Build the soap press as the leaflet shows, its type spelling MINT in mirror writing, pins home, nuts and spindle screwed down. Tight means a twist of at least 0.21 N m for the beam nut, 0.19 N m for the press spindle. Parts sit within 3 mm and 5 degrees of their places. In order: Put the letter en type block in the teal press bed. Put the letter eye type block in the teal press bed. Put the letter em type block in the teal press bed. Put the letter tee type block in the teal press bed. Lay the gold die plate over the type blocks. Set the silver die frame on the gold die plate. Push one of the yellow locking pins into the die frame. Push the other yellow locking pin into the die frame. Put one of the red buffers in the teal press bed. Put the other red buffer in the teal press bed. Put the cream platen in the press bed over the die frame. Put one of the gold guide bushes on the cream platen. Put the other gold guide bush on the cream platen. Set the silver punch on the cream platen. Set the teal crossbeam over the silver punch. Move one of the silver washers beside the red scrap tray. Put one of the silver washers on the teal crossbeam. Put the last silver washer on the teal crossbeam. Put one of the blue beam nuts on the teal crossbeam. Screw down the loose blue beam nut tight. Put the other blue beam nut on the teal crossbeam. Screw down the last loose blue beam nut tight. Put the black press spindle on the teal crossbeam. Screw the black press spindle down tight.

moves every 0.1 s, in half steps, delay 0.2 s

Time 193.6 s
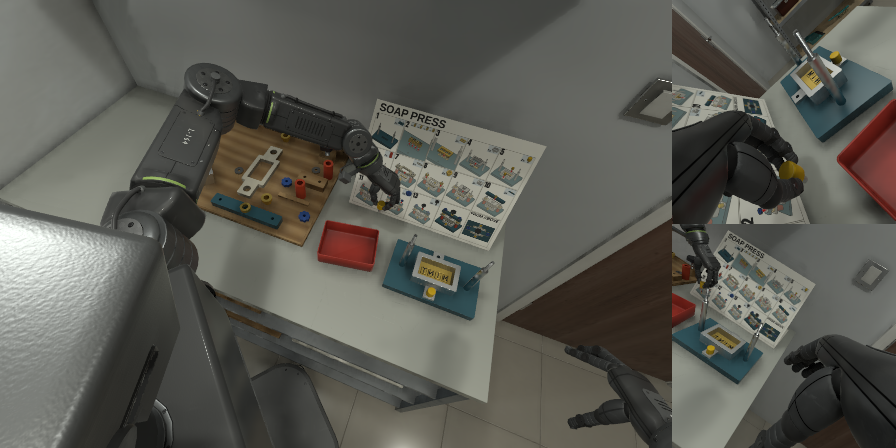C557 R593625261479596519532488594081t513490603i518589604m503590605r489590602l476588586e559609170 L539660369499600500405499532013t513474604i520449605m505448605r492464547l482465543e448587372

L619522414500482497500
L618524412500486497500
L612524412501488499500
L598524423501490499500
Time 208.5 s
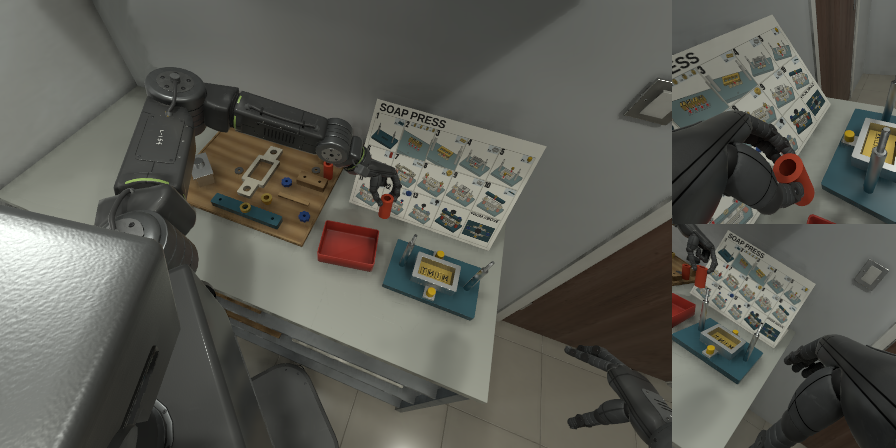C557 R593625261479596519532488594081t513490603i518589604m503590605r489590602l476588586e559609171 L539644362523589461414499448022t512477604i520442605m505442605r491465547l482465543e435588372

L610452412500494497500e626470485
L610456409500492497500
L610460409500492497500
L613462409501490499500
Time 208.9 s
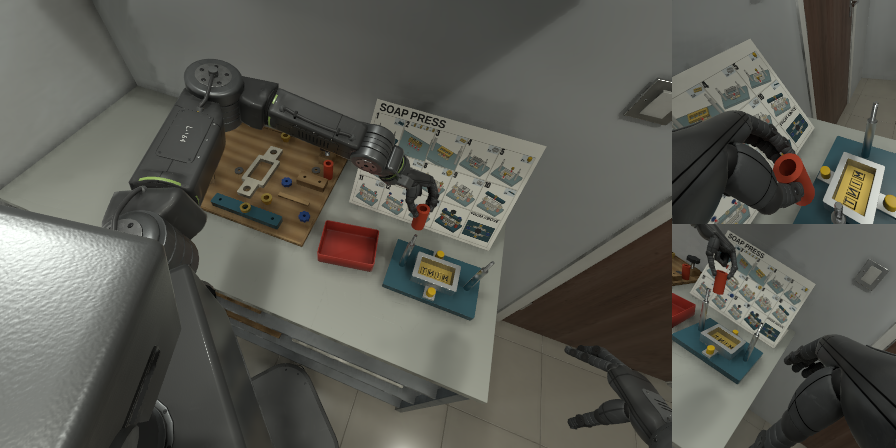C557 R593625261479596519532488594081t513490603i518589604m503590605r489590602l476588586e559609170 L556636348523590462415500447022t512477604i520442605m505442605r491465547l482465543e453584371

L611466414500490500500e631482447
L608470416500490500500e625482439
L598478426499490499500
L582488438500492497500t503480493i498511497r500499499
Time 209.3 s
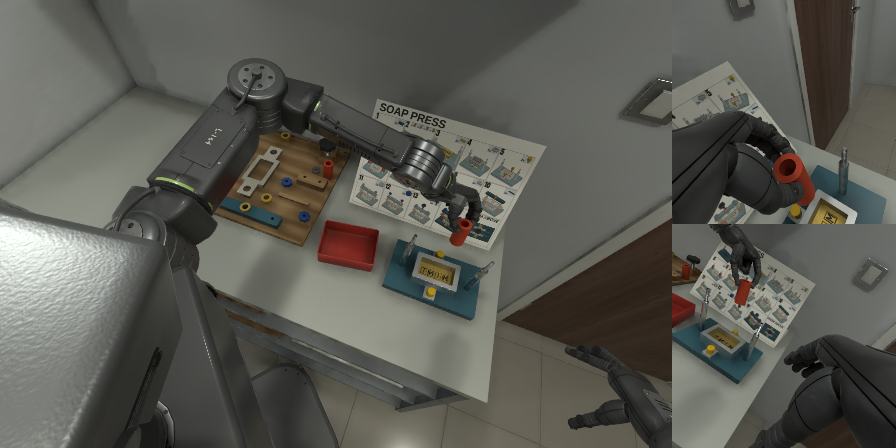C557 R593625261479596519532488594081t513490603i518589604m503590605r489590602l476588586e559609170 L573631334525590463418500443022t512477604i520442605m505442605r491465547l482465543e473581365

L555502456
L530514474
L512516489
hold
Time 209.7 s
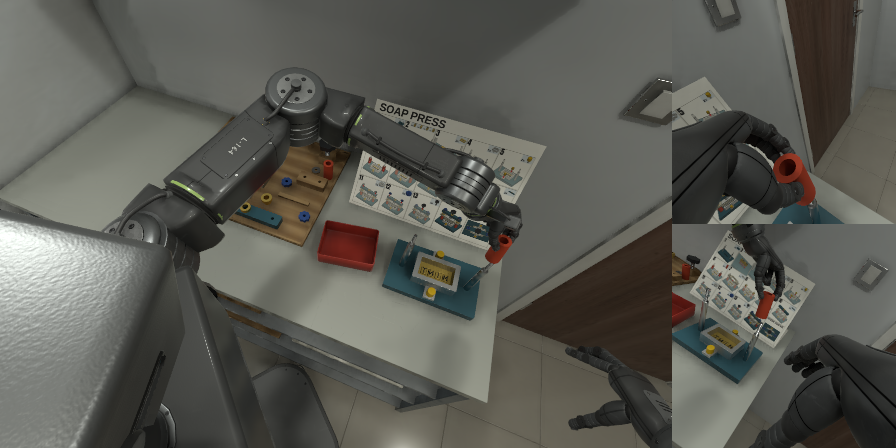C557 R593625261479596519532488594081t513490603i518589604m503590605r489590602l476588586e559609170 L588628324527590464420500440022t512477604i520442605m505442605r491464547l482465543e488579356

L499504501500498500500
L497500500
hold
hold
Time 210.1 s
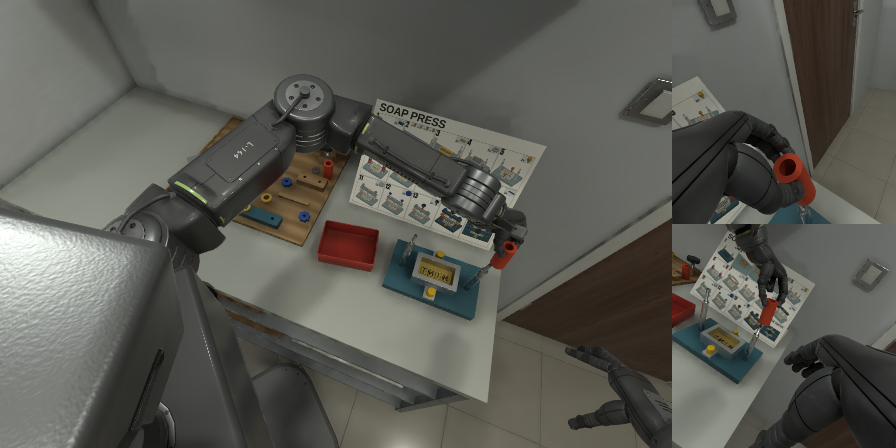C557 R593625261479596519532488594081t513490603i518589604m503590605r489590602l476588586e559609170 L590630322527589464421500439022t512477604i520442605m505442605r491464547l482465543e490581355

hold
hold
L496500501
L494500503
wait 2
L496498501
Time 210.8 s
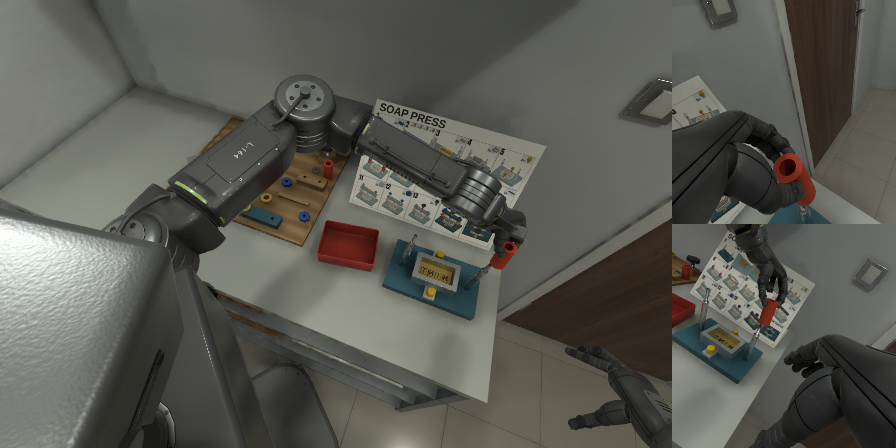C557 R593625261479596519532488594081t513490603i518589604m503590605r489590602l476588586e559609170 L590630322527589465421500439022t512477604i520442605m505442605r491464547l482465543e490581355

hold
hold
L497498500506500503500
L499500499513500507500
L499502496517502509500
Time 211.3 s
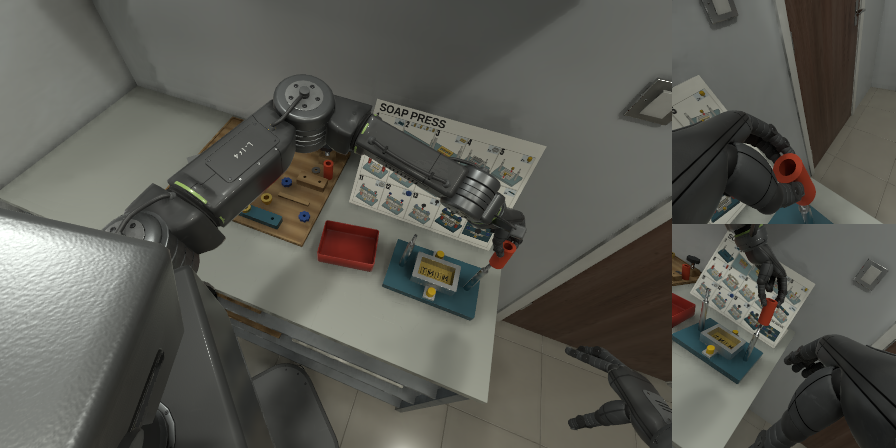C557 R593625261479596519532488594081t513490603i518589604m503590605r489590602l476588586e559609170 L589631323527589465421500439022t512477604i520442605m505442605r491464547l482465543e490581355

L499506496518502510500
L500516497
L499526499510500504500e517504486
L497540500e512512492
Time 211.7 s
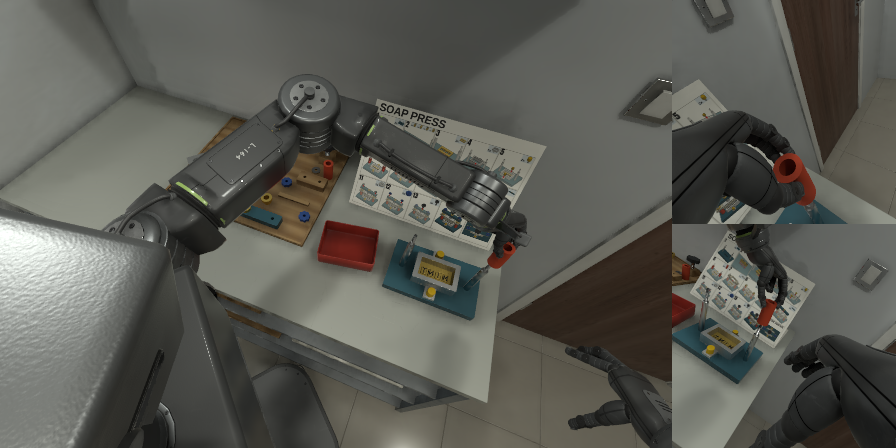C557 R593625261479596519532488594081t513490603i518589604m503590605r489590602l476588586e559609170 L589631322523593472420501439022t512477604i520442605m505442605r491464547l482465543e492580353

L496548501
L496548501
L496544498
L496540498
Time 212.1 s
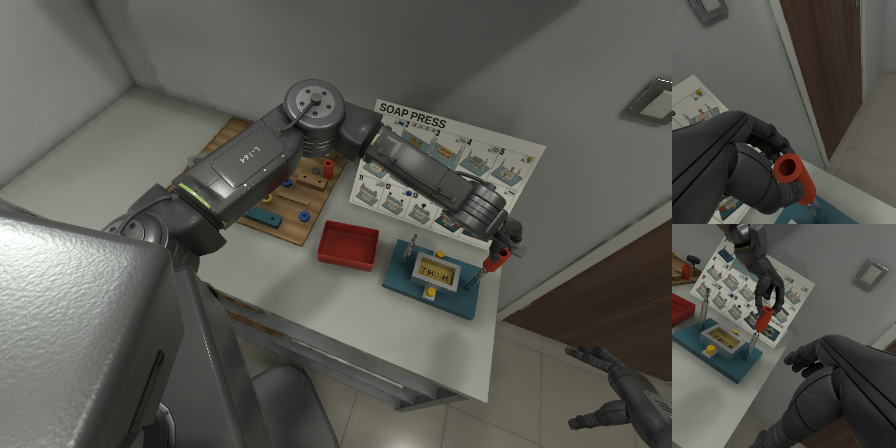C557 R593625261479596519532488594081t513490603i518589604m503590605r489590602l476588586e559609170 L589638322521594475420502439022t512477604i520442605m505442605r491464547l482465543e493581352

L496544498
L496556501
L497568500e510540493
L496578498e513540490
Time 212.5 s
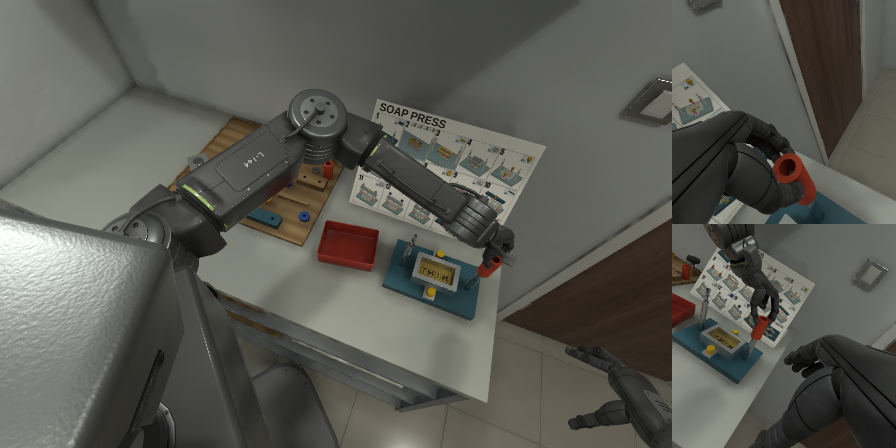C557 R593625261479596519532488594081t513490603i518589604m503590605r489590602l476588586e559609170 L589645322521594475420502440022t512477604i520442605m505442605r491464547l482465543e494585352

L496582498
L494576500
L497566500
L497554500
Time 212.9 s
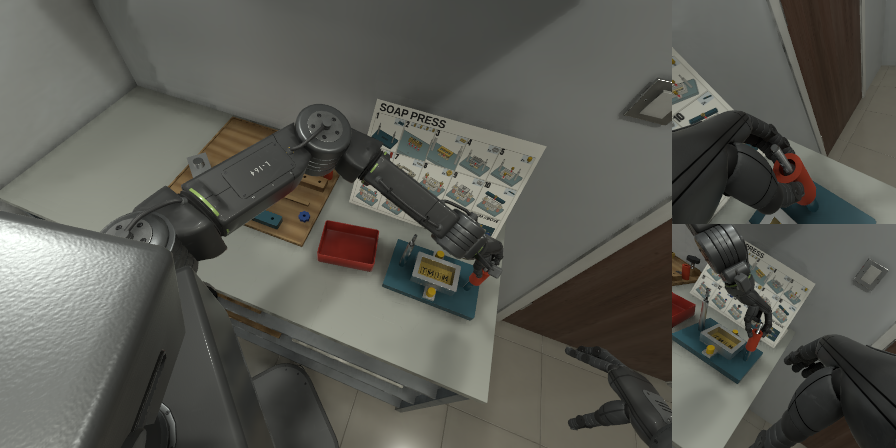C557 R593625261479596519532488594081t513490603i518589604m503590605r489590602l476588586e559609170 L589657322521594475420502440022t512477604i520442605m505442605r491464547l482465543e496591351

L497544500
L497536500
L497528500
L497518500
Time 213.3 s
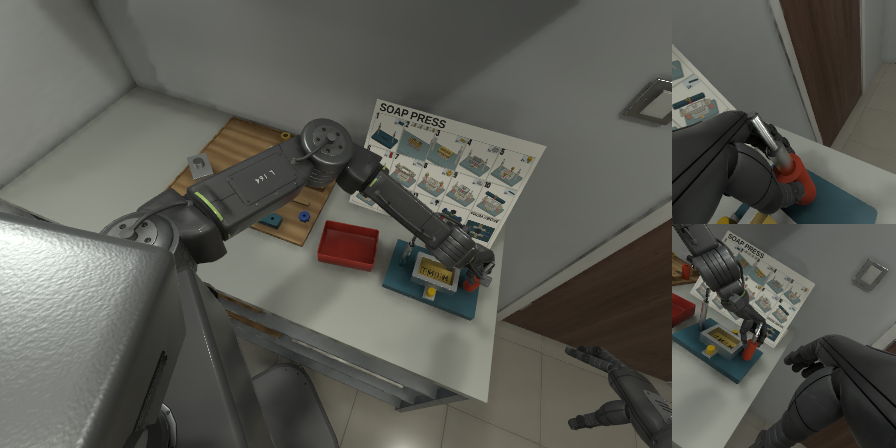C557 R593625261479596519532488594081t513490603i518589604m503590605r489590602l476588586e559610170 L589665322521594475420502440022t512477604i520442605m505442605r491464547l482465543e497597349

hold
hold
Lt501481494i497512497m501510496
hold
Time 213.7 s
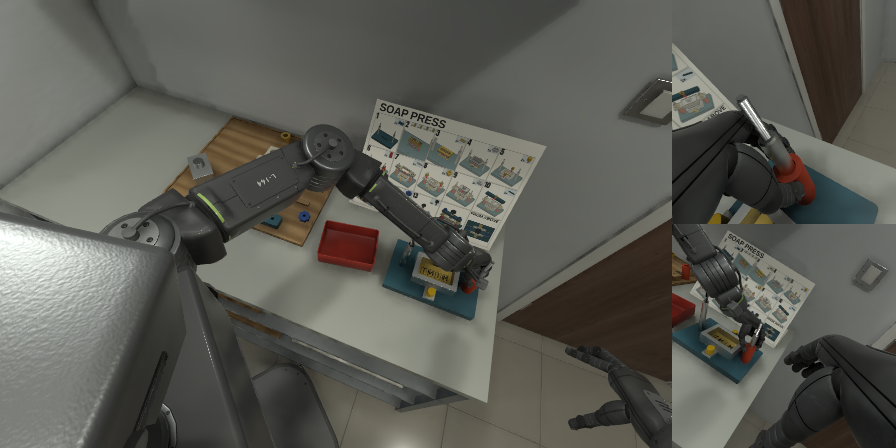C557 R593625261479596519532488594081t513490603i518589604m503590605r489590602l476588586e559610170 L589668322521594475420502439022t512477604i520442605m505442605r491464547l482465543e497599349

hold
Lt501490497i499506498m500505498
L497498500t500499500i501500500m499500500
L497496500t500501500i501499500m499499500
L497492500t500501500i500498500m500498500
L499486501t500501500i500498500m500498500
L497480503t500502500i500497500m500497500
L496474501t500509500i500493500m500493500r500501503l500501503
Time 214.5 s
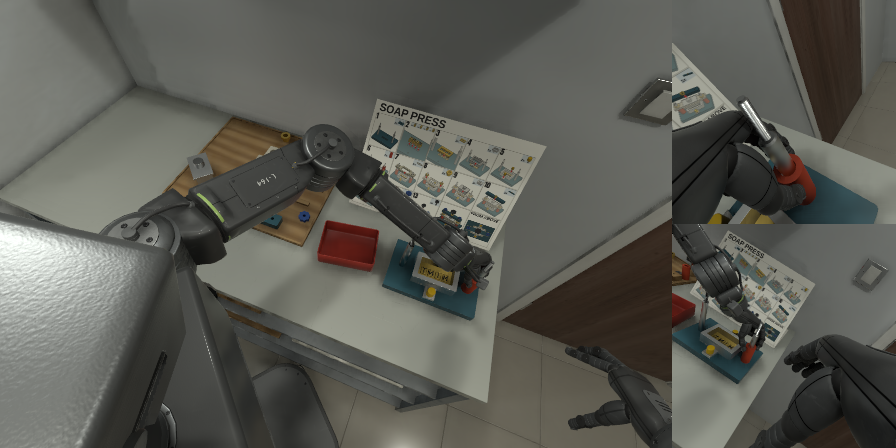C557 R593625261479596519532488594081t513490603i518589604m503590605r489590602l476588586e559610170 L589668322521594475420502439027t512479604i520440605m505440605r491464547l482465543e497599349

L494474500i500494500m500495500e501478501
L496476498i500497500r500501506l501502505e499482501
L497482500r500501503l500500503e500488500
L497488500l500500502e501494499
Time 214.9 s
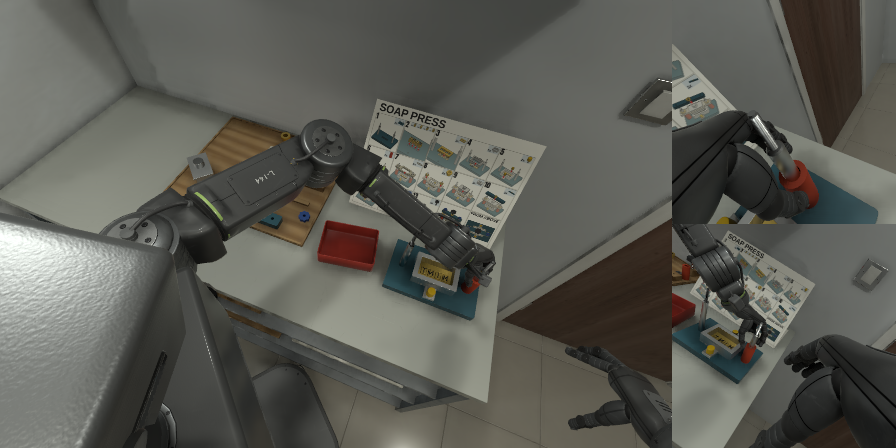C557 R593625261479596519532488594081t513490603i518589604m503590605r489590602l476588586e559610170 L589665322522594475420502439041t512487604i520433605m505434605r492465549l482466545e497597350

Lt501500500r500500502l500500501
Ll500500501
Ll500500501
Lr500500502
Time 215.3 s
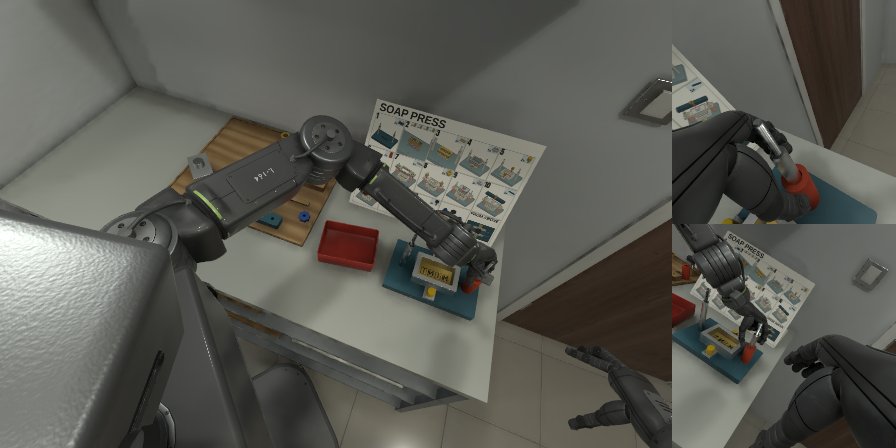C557 R593625261479596519532488594081t513490603i518589604m503590605r489590602l476588586e559609170 L589663322521594475420502439042t512488604i520434605m505434605r492466553l482466548e496595350

hold
L496496504l501500501
L485490517499494499500
L472484535499486499500
L452482560497478497500l500501500
L432484582496472498500e439488549
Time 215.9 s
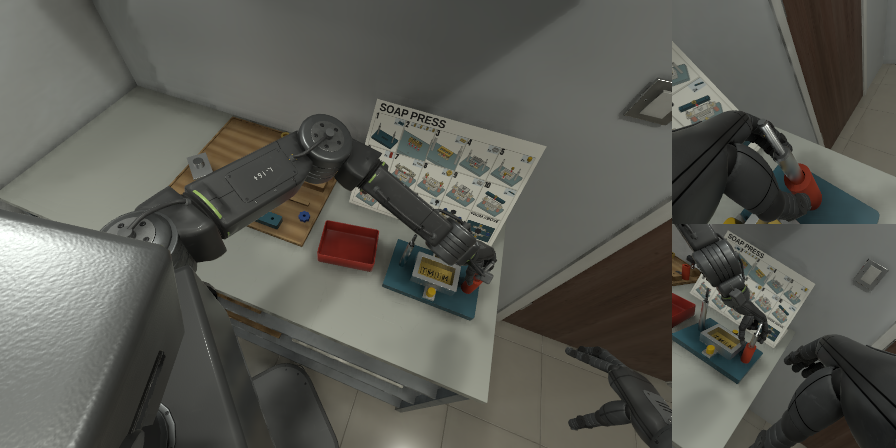C557 R593625261479596519532488594081t513490603i518589604m503590605r489590602l476588586e559609170 L589662323522594475421502438042t513488604i520434605m505434605r492466555l482466550e496595350

L417484598496468498500l500501500e424488556
L408486610496464498500e415488556
L403486609497462497500e410490553
L398488608499462499500e405490549
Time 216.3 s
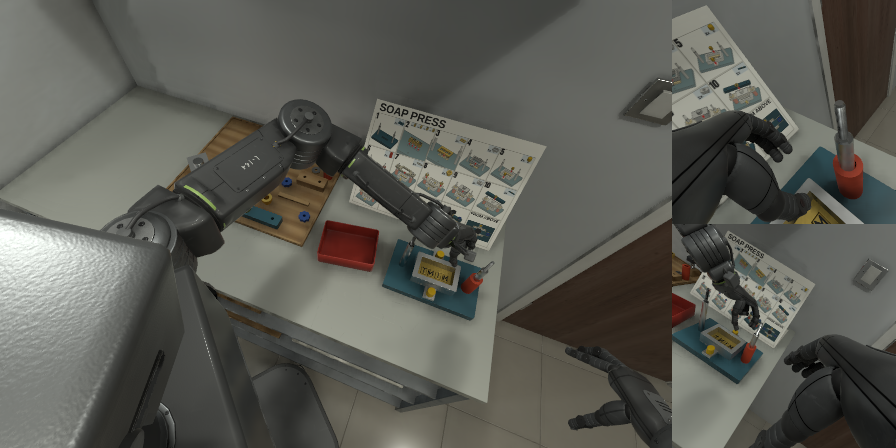C557 R593625261479596519532488594081t513490603i518589604m503590605r489590602l476588586e559609170 L579660336527594477431502427042t513488604i520434605m505434605r492466555l482467550e487593357

L393492605499460499500e399496544
L389496603497458497500e400502537
L386500601497456497500e396500533
L384502599497454497500e402502525
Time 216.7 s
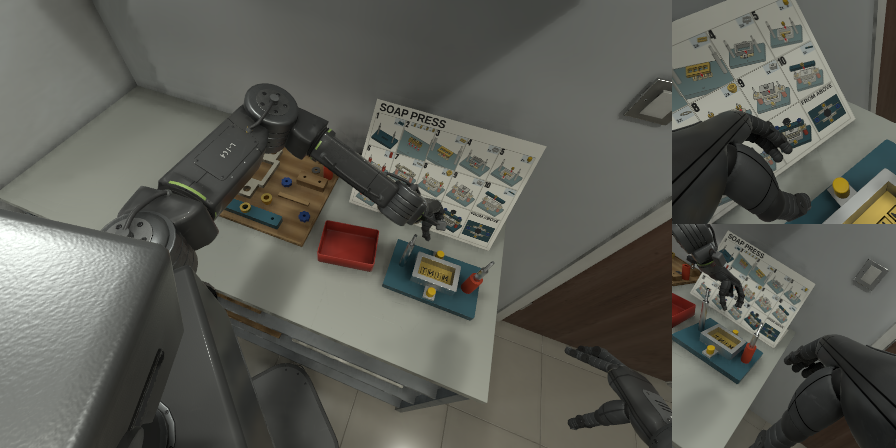C557 R593625261479596519532488594081t513490603i518589604m503590605r489590602l476588586e559609170 L564658353532593482448502415042t513488604i520434605m505434605r492466555l482467550e473592366

L382502596497452497500e402504519
L380502592497450497500e405504513
L379502590499450496500e401504509
L380500589499450496500e407504503
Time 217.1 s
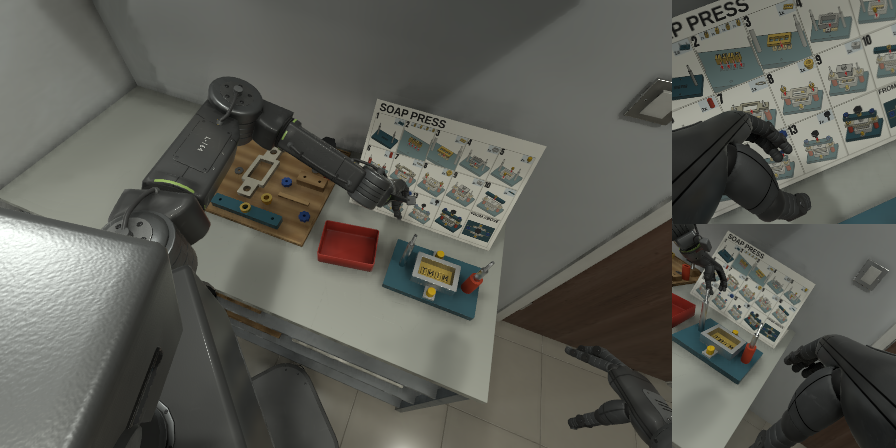C557 R593625261479596519532488594081t513490603i518589604m503590605r489590602l476588586e559609170 L547658369538592489470501405042t513488604i520434605m505434605r492466555l482467550e456592371

L383502592499450496500e414504499
L387502593499452496500e421504495
L390506599500454497500e428500494
L391510603500456497500
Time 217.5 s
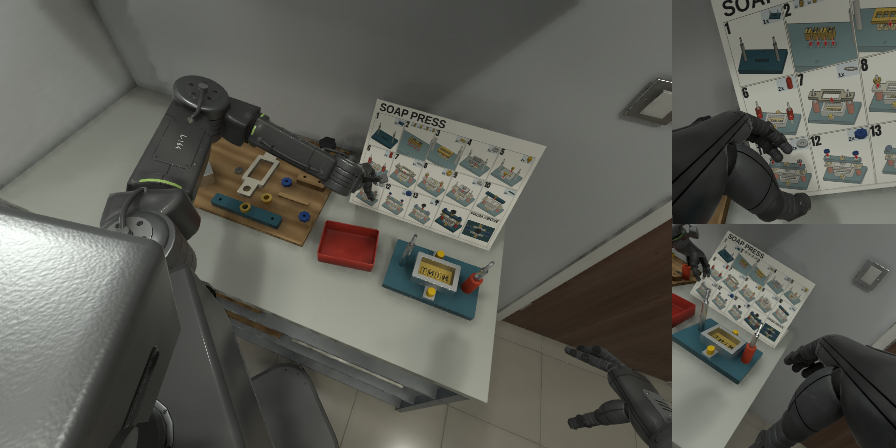C557 R593625261479596519532488594081t513490603i518589604m503590605r489590602l476588586e559609170 L529659384542591499496500400042t513488604i520434605m505434605r492466555l482467550e441593372

L396514605502458496500
L403518604502460496500
L413520594502466496500
L426520582501470499500
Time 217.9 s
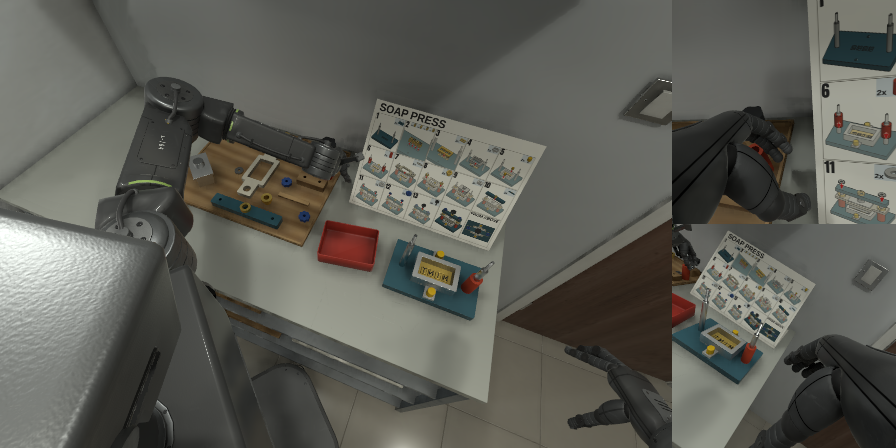C557 R593625261479596519532488594081t513490603i518589604m503590605r489590602l476588586e559609171 L513660400543590508520500402042t513488604i520434605m505434605r492466555l482467550e429593371

L446518560501476499500
L464518537501482499500
L480512519
hold
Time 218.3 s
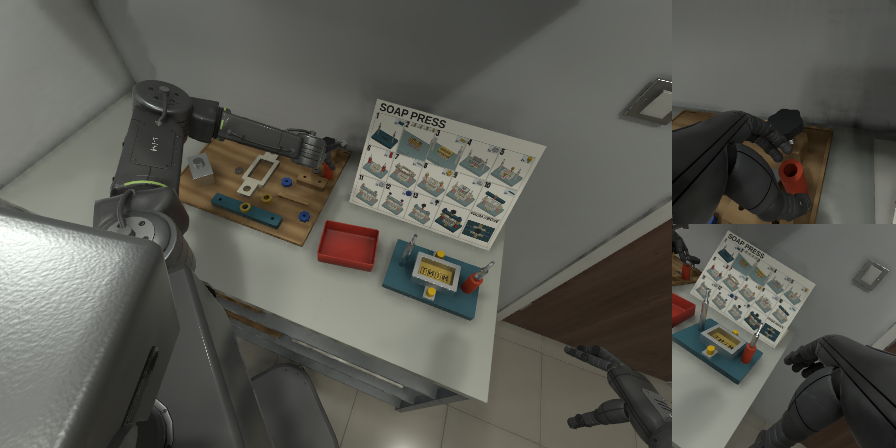C557 R593625261479596519532488594081t513490603i518589604m503590605r489590602l476588586e559609171 L502664413543589515535500406042t513488604i520434605m505434605r492466555l482467550e424594370

hold
hold
hold
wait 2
L502498496
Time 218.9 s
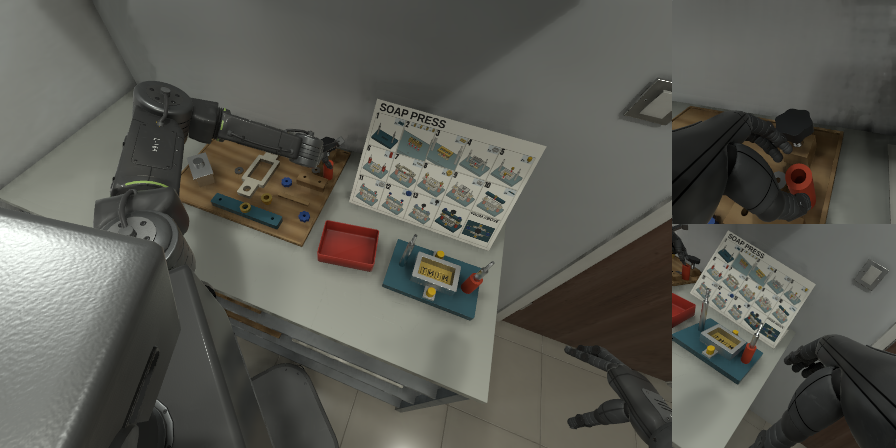C557 R593625261479596519532488594081t513490603i518589604m503590605r489590602l476588586e559609171 L500665415542589517538500407042t513488604i520434605m505434605r492466555l482467550e424594370

hold
hold
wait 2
L503508506
L504516510499498501500
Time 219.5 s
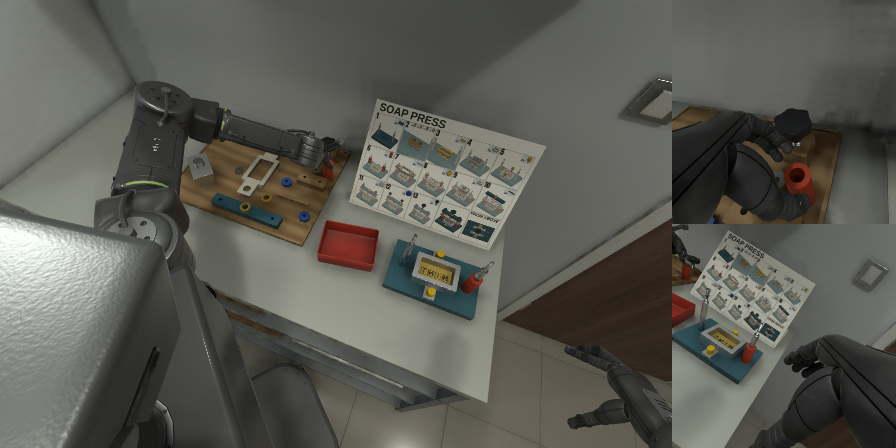C557 R593625261479596519532488594081t513490603i518589604m503590605r489590602l476588586e559609171 L501665415542589517538500407042t513488604i520434605m505434605r492466555l482467550e424594370

L504526510
L503530506
L501530501
L501526499t500497500i500503500m500503500
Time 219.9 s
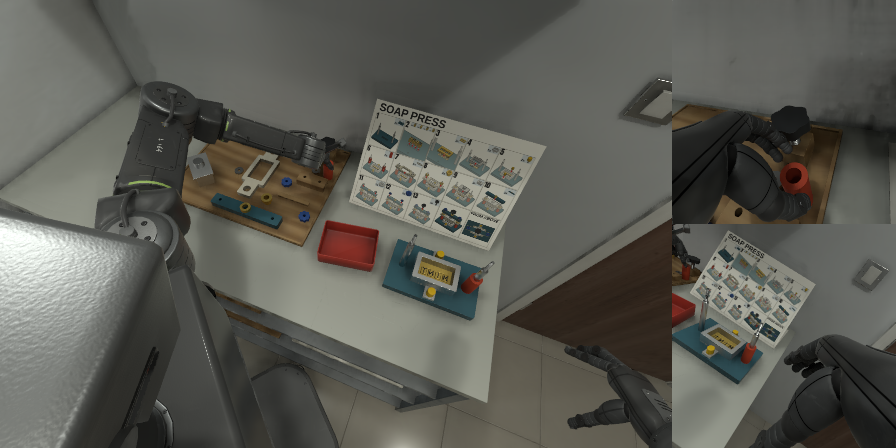C557 R593625261479596519532488594081t513490603i518589604m503590605r489590602l476588586e559609171 L502668416542589517538499408042t513488604i520434605m505434605r492466555l482467550e426595370

L501520499t500492500i500508500m500508500
Lt500488500i500512500m500512500
L499506499t500489500i500511500m500510500
Lt500498500i500501500m500501500
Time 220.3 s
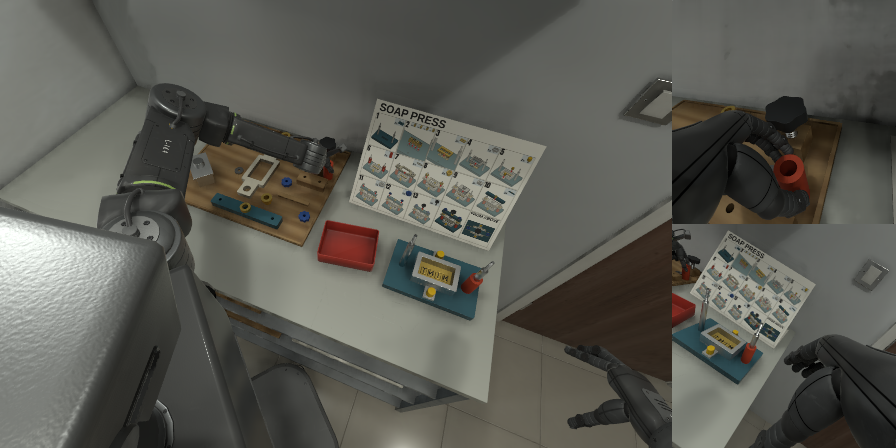C557 R593625261479596519532488594081t513490603i518589604m503590605r489590602l476588586e559609171 L502672416542589517539499408032t513483604i520439605m505439605r492466555l482467550e429596370

Lt501490498i499502499m500503498r500500498l500499499
Lt501482494i498506497m500507496l501500498
Lt501480493i498509497m500510496r500500497l501500498
Lt501479493i499512497m500512496l501500498
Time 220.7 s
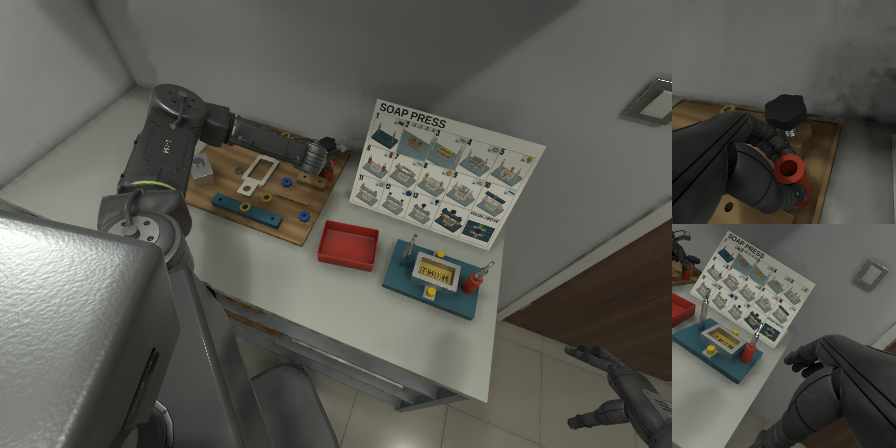C557 R593625261479596519532488594081t513490603i518589604m503590605r489590602l476588586e559609171 L502673416542589517539499408024t513479604i520443605m505442605r492466554l482467549e429596371

L499498499t500484496i499509498m500510497r500500498l500500498
L499486499t500486496i499508498m499509497r500500498l500500498
L500472497500502500500r500500498l500500498
L503446494501504499500r500500498
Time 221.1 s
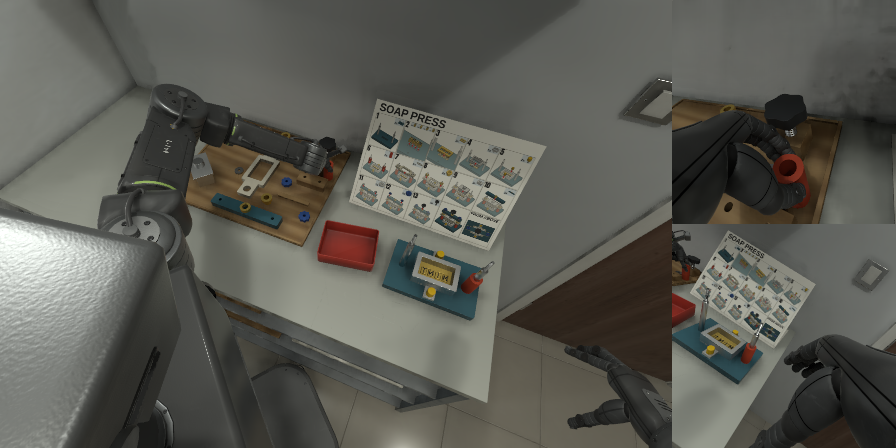C557 R593625261479596519532488594081t513490603i518589604m503590605r489590602l476588586e559609171 L502673416542589517539499408023t513479604i520444605m506443605r492466552l482467547e429596371

L506424486500508500500
L518402469500514500500r500500498l500499498
L529394450500522500500t501484495
L544402427500530500500t501482495i499509498m500510497r500499498
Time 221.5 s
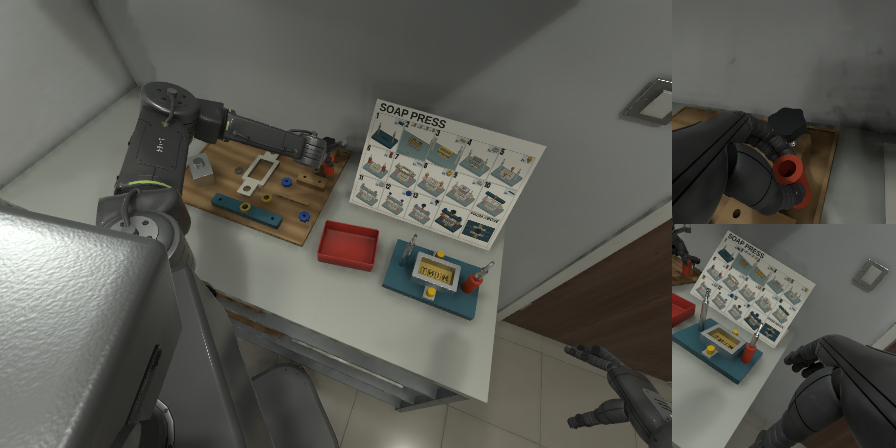C557 R593625261479596519532488594081t513490603i518589604m503590605r489590602l476588586e559609171 L503665416542589516536500407023t513479604i520444605m505443605r492466550l482467545e426595370

L559418408501538499500t502480494m500511497l500499499
L568432394500542500500t502479493i499510497m500511496e508484503
L572440387500546500500r499499499e518484508
L569440384500548500500e520484506
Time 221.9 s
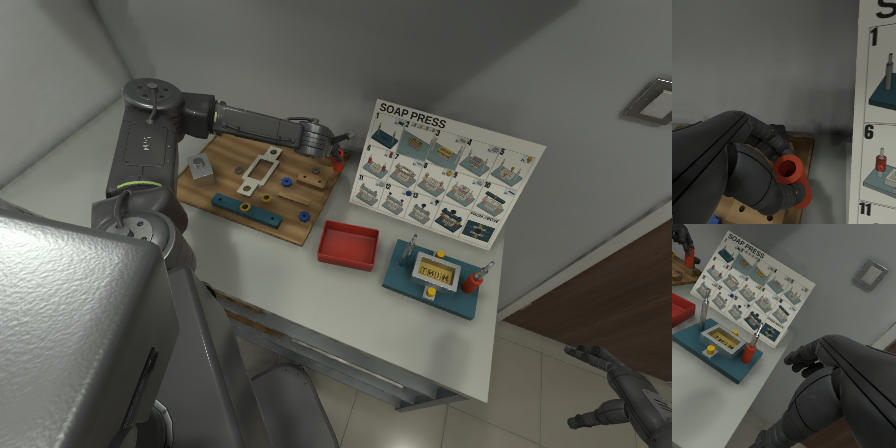C557 R593625261479596519532488594081t513490603i518589604m503590605r489590602l476588586e559609171 L510650404544589510521500402023t513479604i520444605m505443605r492465548l482465543e422593369

L566436384500550500500e522488506
L566434387500550500500e527486505
L571436389500550500500e537480507
L572444387499550499500
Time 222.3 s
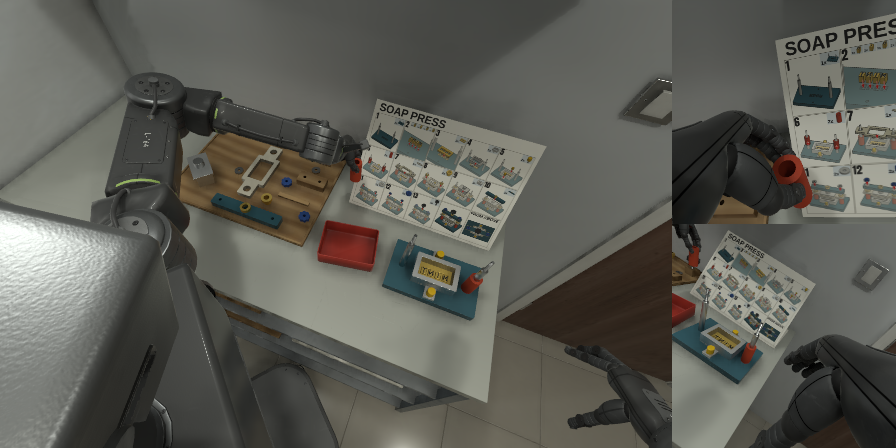C557 R593625261479596519532488594081t513490603i518589604m503590605r489590602l476588586e559609170 L520641387545589499497500400022t513479604i520444605m505443605r491465547l482465543e424590370

L573454386499548499500
L575462382499548499500
L576468380500546500500
L579474380500544500500e588478505
